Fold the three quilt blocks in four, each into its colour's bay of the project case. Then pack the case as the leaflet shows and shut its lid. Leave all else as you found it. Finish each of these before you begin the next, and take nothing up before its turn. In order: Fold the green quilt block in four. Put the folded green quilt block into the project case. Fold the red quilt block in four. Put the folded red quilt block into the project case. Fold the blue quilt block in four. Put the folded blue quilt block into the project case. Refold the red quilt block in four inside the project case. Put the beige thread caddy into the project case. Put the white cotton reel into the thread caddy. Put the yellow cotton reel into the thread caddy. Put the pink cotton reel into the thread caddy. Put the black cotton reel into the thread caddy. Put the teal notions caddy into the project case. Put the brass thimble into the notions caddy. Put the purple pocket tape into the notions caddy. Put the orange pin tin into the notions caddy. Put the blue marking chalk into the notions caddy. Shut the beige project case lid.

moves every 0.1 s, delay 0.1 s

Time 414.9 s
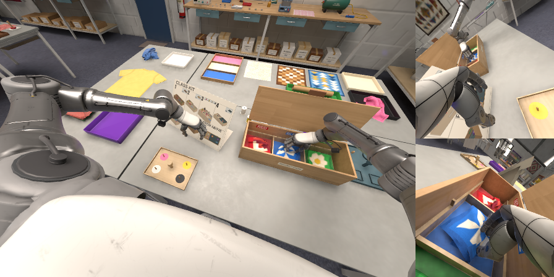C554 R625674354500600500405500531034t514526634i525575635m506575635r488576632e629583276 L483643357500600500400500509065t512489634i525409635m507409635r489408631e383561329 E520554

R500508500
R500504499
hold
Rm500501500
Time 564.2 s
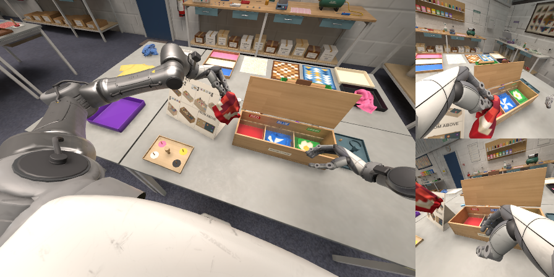C554 R607626316432571518526500597035t514525634i525577636m506576636r488577631e655527227 L520588374561571465451500413000t517458635i529449635m507445636r489449631e395571338 E520554

Lt503473489 B448500500
R500502504 Lt503473489 B457500500
Lt503473489 B471500500
Lt503473489 B485500500
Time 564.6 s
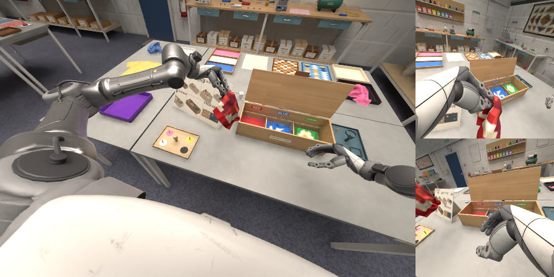C554 R608626318432571518526500597035t514525634i525577636m506576636r488577631e655528229 L521588376562571465451500413000t517458635i529449635m507445636r489449631e396572340 E520554

Lt503473489
Lt503473489
Lt503473489
Lt503473489
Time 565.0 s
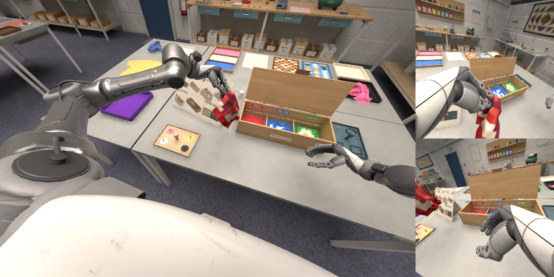C554 R607627317432571518526501597035t514525634i525577636m506576636r488577631e654528226 L520589375561571465451499413000t517458635i529449635m507445636r489449631e395571336 E520554

Lt503473489
Lt503473489
Lt503473489
Lt503473489
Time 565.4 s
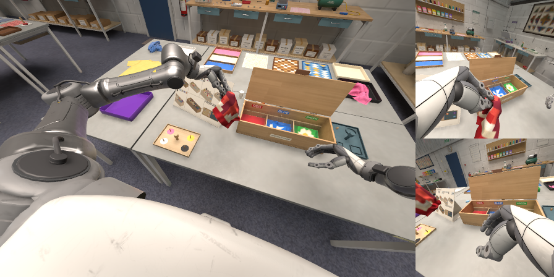C554 R607626317432571518526500597035t514525634i525577636m506576636r488577631e654528226 L520588375561571465451500413000t517458635i529449635m507445636r489449631e395571337 E520554

Lt503473489
Lt503473489
Lt503473489
Lt503473489
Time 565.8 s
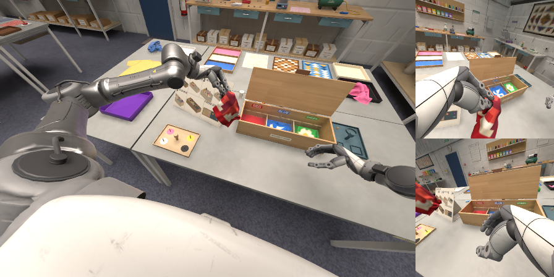C554 R607626317432571518526500597035t514525634i525577636m506576636r488577631e654528226 L520588375561571465451500413000t517458635i529449635m507445636r489449631e395571336 E520554

Lt503473489
Lt503473489
Lt503473489
Lt503473489
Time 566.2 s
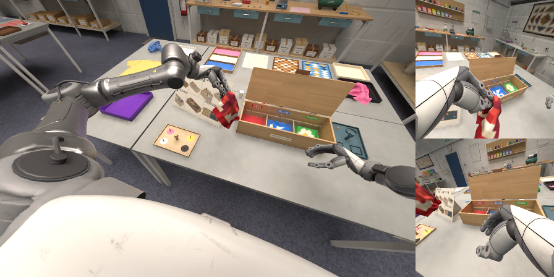C554 R607626317432571518526500597035t514525634i525577636m506576636r488577631e654528226 L520588375561571465451500413000t517458635i529449635m507445636r489449631e395571336 E520554

Lt503473489
Lt503473489
Lt503473489
Lt503473489
